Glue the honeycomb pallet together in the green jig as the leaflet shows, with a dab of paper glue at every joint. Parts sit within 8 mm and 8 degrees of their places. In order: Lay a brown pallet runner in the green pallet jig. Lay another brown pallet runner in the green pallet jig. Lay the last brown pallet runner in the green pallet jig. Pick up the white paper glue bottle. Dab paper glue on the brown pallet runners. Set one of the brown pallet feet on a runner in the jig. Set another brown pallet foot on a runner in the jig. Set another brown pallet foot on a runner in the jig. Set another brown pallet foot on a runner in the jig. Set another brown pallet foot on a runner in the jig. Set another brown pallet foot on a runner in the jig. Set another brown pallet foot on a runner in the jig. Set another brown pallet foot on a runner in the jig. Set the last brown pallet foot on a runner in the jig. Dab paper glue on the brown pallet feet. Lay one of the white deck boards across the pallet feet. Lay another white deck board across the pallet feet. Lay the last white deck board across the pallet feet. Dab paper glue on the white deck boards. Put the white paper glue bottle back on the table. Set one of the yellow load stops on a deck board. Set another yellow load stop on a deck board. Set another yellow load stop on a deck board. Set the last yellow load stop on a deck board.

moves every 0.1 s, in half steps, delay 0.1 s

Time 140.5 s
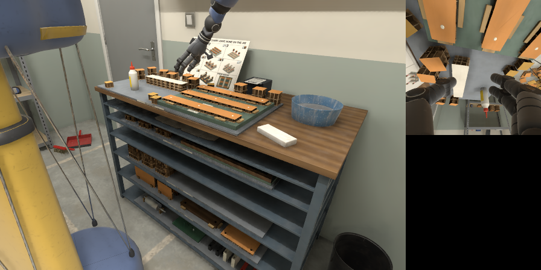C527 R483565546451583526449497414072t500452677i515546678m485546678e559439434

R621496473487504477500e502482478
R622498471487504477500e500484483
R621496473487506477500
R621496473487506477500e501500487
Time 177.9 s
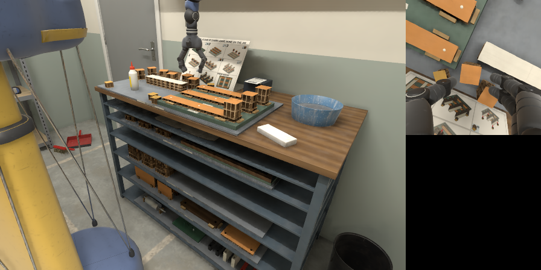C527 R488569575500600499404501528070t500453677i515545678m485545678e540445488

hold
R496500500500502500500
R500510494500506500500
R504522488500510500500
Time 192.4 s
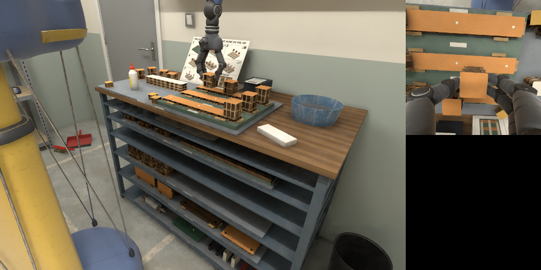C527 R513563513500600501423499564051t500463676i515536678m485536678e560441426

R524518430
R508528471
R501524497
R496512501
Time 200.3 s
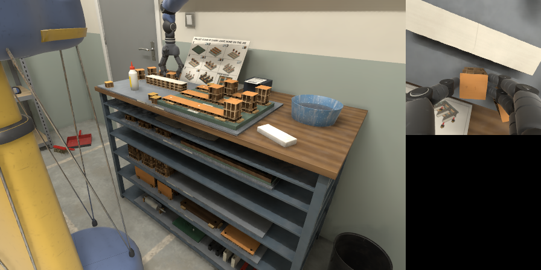C527 R455582604500600500407500537055t500461676i515538678m485538678e510450522

Rt500531489i500475493m500476493
Rt500526491i500479494m500479494
Rt500524493i500479495m500480495
Rt500522494i500481496m500481496
Rt500521494i500482496m500482496
Rt500520495i500483497m500483497
R497494499t500519496i500484497m500484497
R497478499t500518496i500485497m500485497
R498456494t500518496m500486497
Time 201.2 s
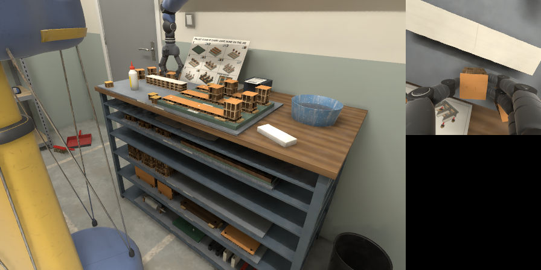C527 R455582604500600500407500537050t500464676i515536678m485536678e510449522

R505426481t500516496i500487497m500487497
R512408459500502500500t500515496i500488497m500488497e539452469
R521416429498504501500e555454450
R529442400498506501500t500514497m500489498e570468431
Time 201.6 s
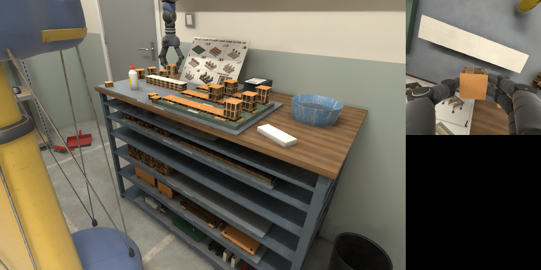C527 R457567599500600501408500538051t500463676i515536678m485536678e516442518

R537468386498508501500i500489498
R538486379498508501500
R538498379498508501500
R536500380498508501500
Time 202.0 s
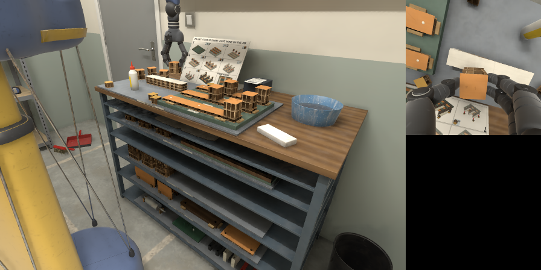C527 R465561575500600501410499543051t500463677i515537678m485536678e531437501

R536500380497508499500
R535500378497508499500e555498405
R537500377498508501500e549494401
R538498379498508501500
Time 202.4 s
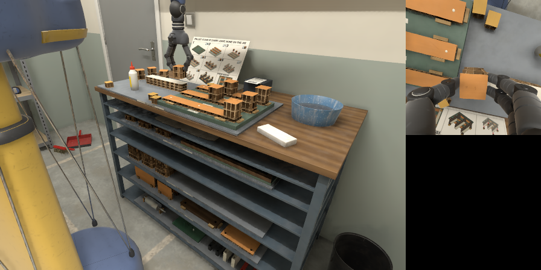C527 R473562551500600501412500548051t500463677i515537678m485536678e544438481

R538498379498508501500
R536502380498508501500
R536500380498510501500
R537500382497510499500e533504377
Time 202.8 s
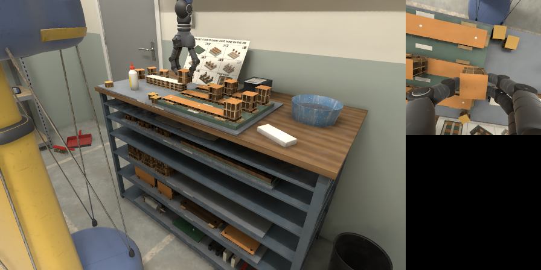C527 R482562526500600501415499553051t500463677i515537678m485536678e554439457

R535500378497508499500e528502370
R536498380498508501500e521504358
R536498380498508501500
R537500382497508499500
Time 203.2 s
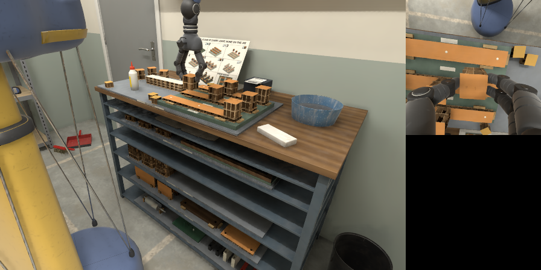C527 R491562501499600501419499559051t500463677i515537678m485536678e560440430

R535506383497508499500
R529510396498506501500
R519522434500504500500
R507530474
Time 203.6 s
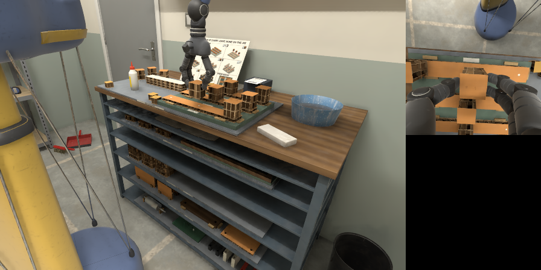C527 R498564478499600501422499563051t500463677i515537678m485536678e560443400

R499524498
R497510503
hold
hold
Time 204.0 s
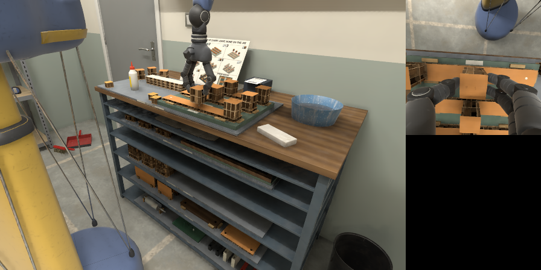C527 R499569477500600500422500563051t500463677i515537678m485536678e559444397

hold
R497498497
hold
hold
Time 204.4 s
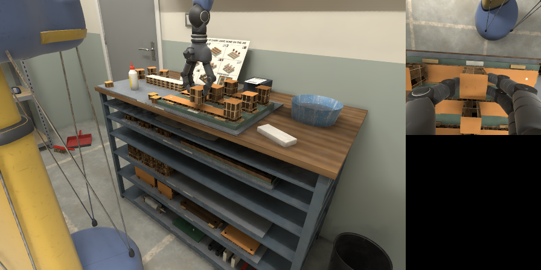C527 R499569477500600500422499563051t500463677i515537678m485536678e559444396

R496498501
hold
hold
hold
R496510501
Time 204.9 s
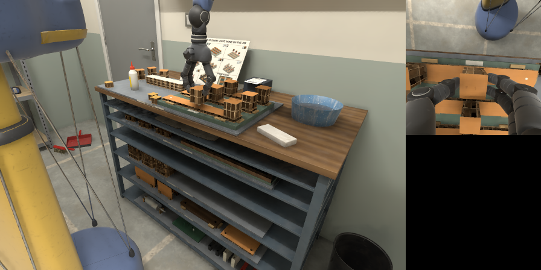C527 R499569477500600500422500563051t500463677i515537678m485536678e559444397

R496522506
R496524506
R496516501
R497508497
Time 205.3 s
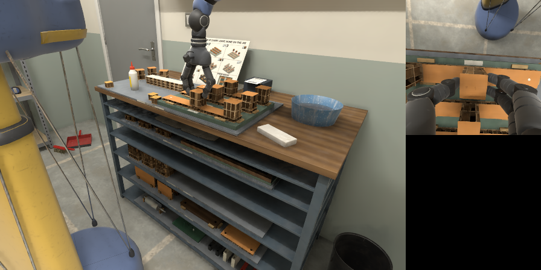C527 R499573478500600500422500563051t500463677i515537678m485536678e560445400

hold
hold
R497498499
hold
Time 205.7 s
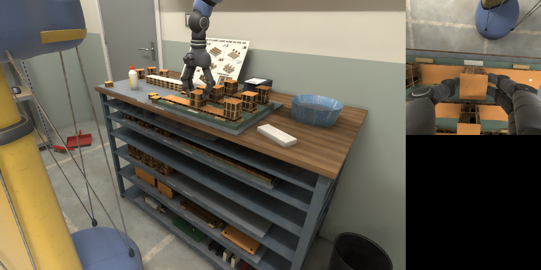C527 R499574478500600500422500563051t500463676i515537678m485536678e560445400

R497498499
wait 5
Rt500509498i500492499m500492499
Rt500503500i500498500m500498500
R495500498t500499500i500501500m500501500
Rt500498500i500502500m500502500
Rt500497500i500503500m500503500
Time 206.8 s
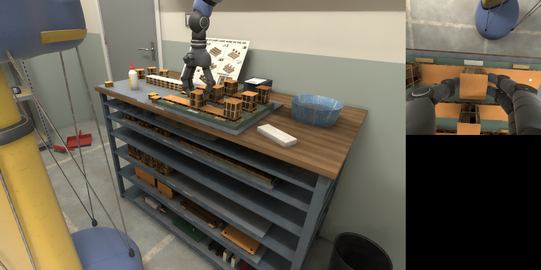C527 R499574478500600500422500563053t500462677i515538678m485537678e560445400

Rt500495500i500504500m500504500
R497498499t500492500i500507500m500507500
hold
hold
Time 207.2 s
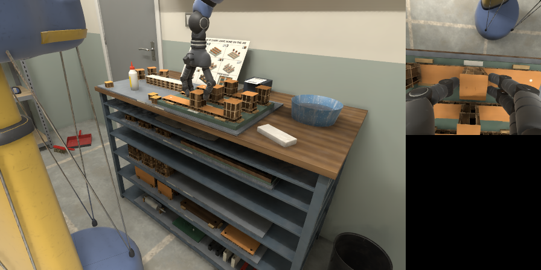C527 R498574478500600500422500563062t500457677i515542678m485542678e560445400

hold
R497492499
R497474499
R495454504
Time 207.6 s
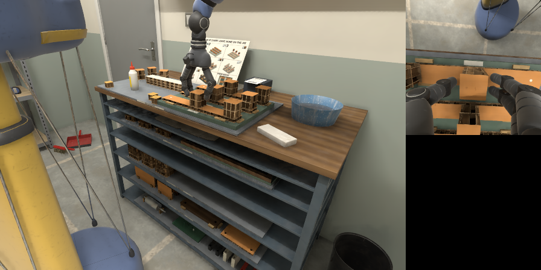C527 R498574478500600500422500563070t500453677i515545678m485545678e560445400

R486436529499496498500
R472432561499492498500
R460452594497488499500
R453476614498486501500e501484644
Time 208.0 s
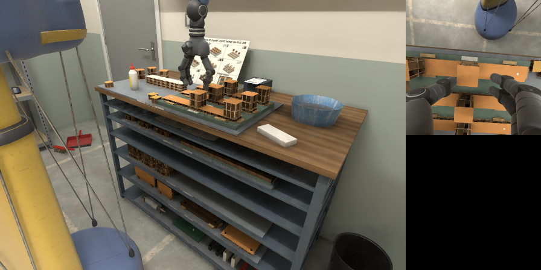C527 R496562484500600501421499561070t500453677i515546678m485545678e560443405

R449494621498484501500
R450498619500484500500
R450500617502486499500
R450500617502486499500e473494631
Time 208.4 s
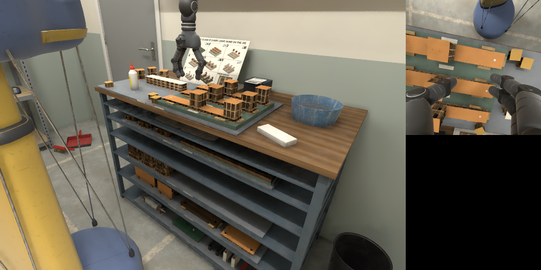C527 R486560508500600499415500552070t500453677i515546678m485545678e559441438

R449502620502484499500e466494630
R450502619502484499500e461498619
R449502620502484499500e457502614
R449502621502486499500
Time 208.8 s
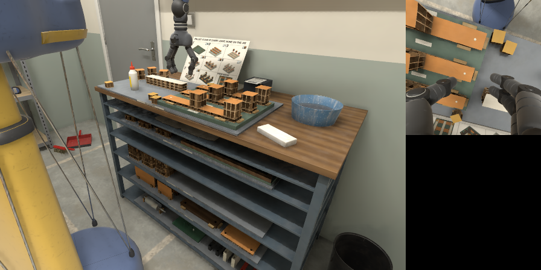C527 R476561533500600499409500542070t500453677i515546678m485545678e551439466

R450502619503486501500
R450502617503484501500e446500597
R450502617502484499500
R449500620502484499500
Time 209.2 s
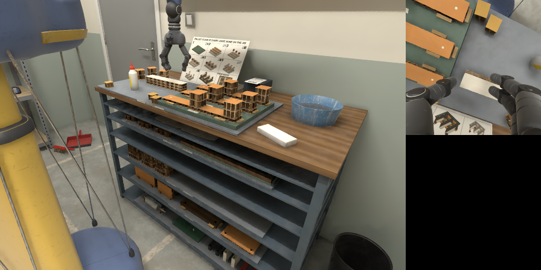C527 R466563558500600499405500532070t500453677i515546678m485545678e539440489

R449502620502486499500
R450502619502486499500e428504589
R452502616502484499500e420484590
R452502618504484499500e413472589
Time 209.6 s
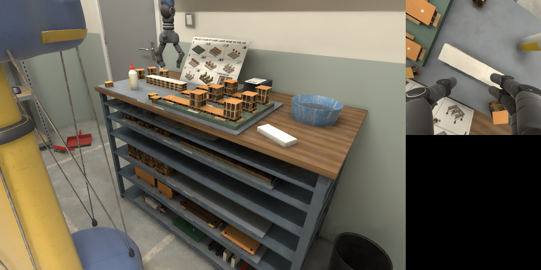C527 R455564584500600499402500522070t500453677i515546678m485545678e524440510

R449498621504484500500e404480583
R450504617503486501500e404504579
R452504616502486499500
R458504605504486499500
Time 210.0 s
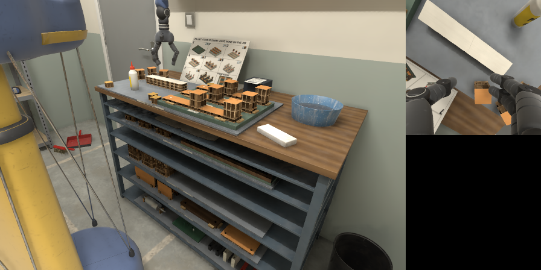C527 R445565609499600499401500511070t500453677i515546678m485545678e504437528

R471522568
R488524529
R497520503
R499508498
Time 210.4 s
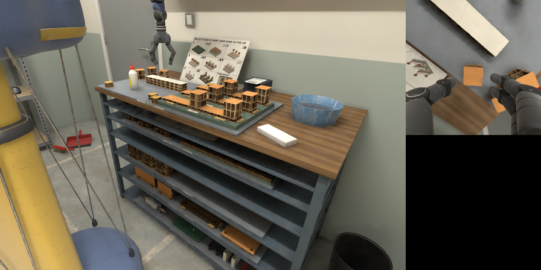C527 R439568624500600499400500504070t500453677i515546678m485545678e490440537

hold
hold
R497498499500498500500
hold
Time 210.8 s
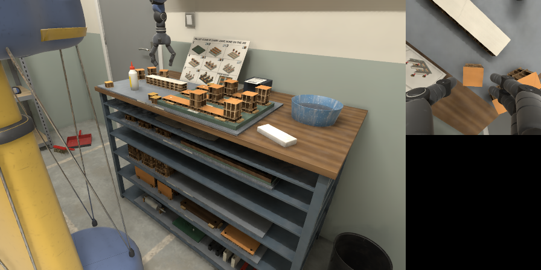C527 R439570624500600500400500504070t500453677i515546678m485545678e489441537

R499500498
R497512499
R497526499
R497544499
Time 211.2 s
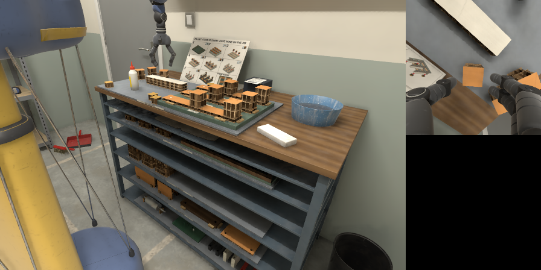C527 R439571625500600500400500503070t500453677i515546678m485545678e489441537

R497550499
R497544499
R497528497
R497512497
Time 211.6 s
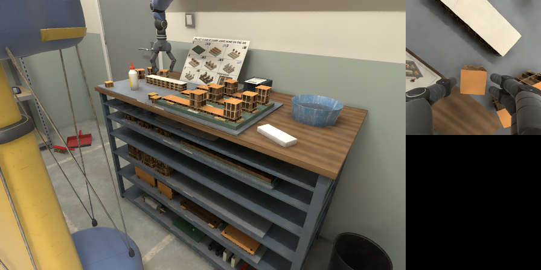C527 R439581625500600499400500504070t500453677i515546678m485545678e487448538

hold
hold
Rt500505500i500495500m500495500
Rt500508500i500493500m500493500
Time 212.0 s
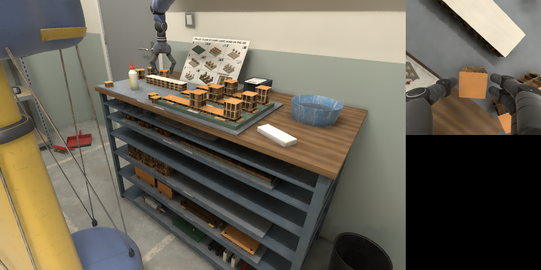C527 R439583625500600500400500504070t500453677i515546678m485545678e487449538

Rt500509499i500493499m500493499
R499498498t500503500i500497500m500497500
Rt500505500i500495500m500495500
Ri500495500
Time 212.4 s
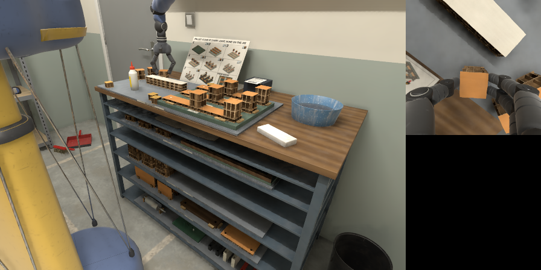C527 R439583625500600500400500504056t500461676i515539678m485539678e487449538

Rt500505499i500496499
Rt500516495i500488497m500488497
Rt500527492i500480495m500480495
Rt500524492i500481495m500481495
